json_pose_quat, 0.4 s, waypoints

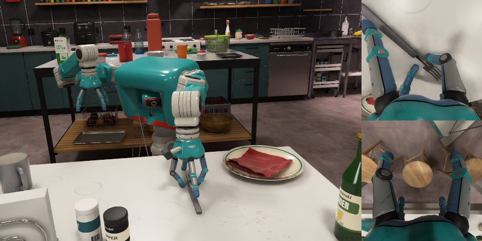R 447 9 102, 0 0 -100, 0 100 0, 126, tips 0 -73 123, 72 0 123, 0 72 123, -72 0 123. L 603 629 13, 8 8 -99, 74 -67 1, 22, tips 0 18 123, 93 0 111, 0 -18 123, -93 0 112. Camera 1182 1079 426, -74 -60 -31, -62 78 -3
{"right": {"position": [0.447, 0.009, 0.102], "rotation": [0.000, -0.001, 1.000, -0.002], "gripper": 0.126, "thumb": [0.000, -0.073, 0.123], "index": [0.072, 0.000, 0.123], "middle": [0.000, 0.072, 0.123], "ring": [-0.072, 0.000, 0.123]}, "left": {"position": [0.603, 0.629, 0.013], "rotation": [0.019, -0.913, -0.403, -0.052], "gripper": 0.022, "thumb": [0.000, 0.018, 0.123], "index": [0.093, 0.000, 0.111], "middle": [0.000, -0.018, 0.123], "ring": [-0.093, 0.000, 0.112]}}

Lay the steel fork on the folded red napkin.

{"left": {"position": [0.602, 0.628, 0.013], "rotation": [0.019, -0.913, -0.403, -0.053], "gripper": 0.007, "thumb": [0.000, 0.009, 0.123], "index": [0.096, 0.000, 0.108], "middle": [0.000, -0.010, 0.123], "ring": [-0.096, 0.000, 0.109]}}
